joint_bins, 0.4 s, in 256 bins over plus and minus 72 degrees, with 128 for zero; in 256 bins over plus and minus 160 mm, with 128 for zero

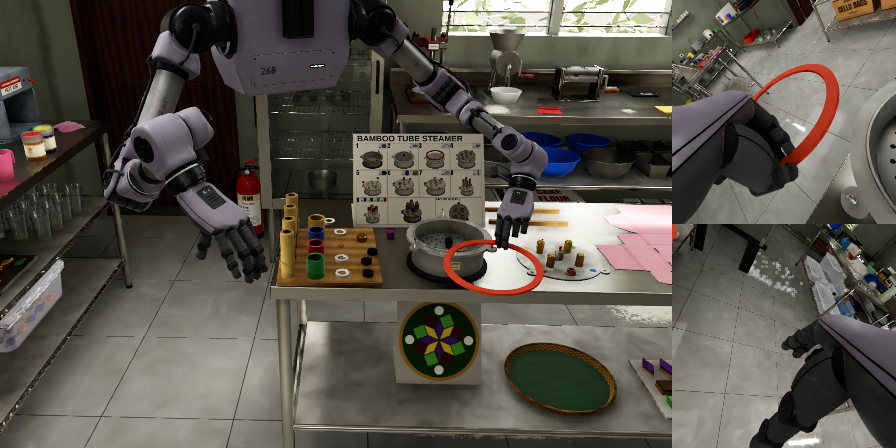R joints 11 30 122 48 -92 -12, 481 -310 333, 0 0 -100, 82 57 0, 96, tips 15 -12 123, 26 105 124, 5 106 125, -16 106 122, -40 102 103. L joints -15 52 98 86 -57 -63, 368 431 140, 3 -4 -100, -56 83 -6, 9, tips 14 -35 124, 21 -59 125, 5 -58 126, -12 -43 55, -28 -41 51. Torso joints 625. Base. Camera 1320 -565 806, -79 43 -43, 48 88 0

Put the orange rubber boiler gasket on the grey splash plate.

128 128 128 128 128 128 255 128 128 128 128 128 128 128 128 128 128 128 128 128 128 128 129 133 123 142 114 103 0 128 128 128 128 128 128 128 128 128 128 128 128 128 128 128 128 128 128 128
